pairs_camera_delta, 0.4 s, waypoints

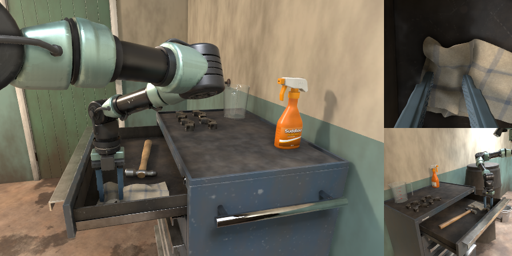R -224 189 683, -3 95 30, 97 -5 25, 39. Camera 405, 2 -95 -30

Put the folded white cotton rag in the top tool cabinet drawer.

position x=-8 y=+2 z=-2 rotation rx=+0.0 ry=+0.0 rz=+0.1 grip=+16
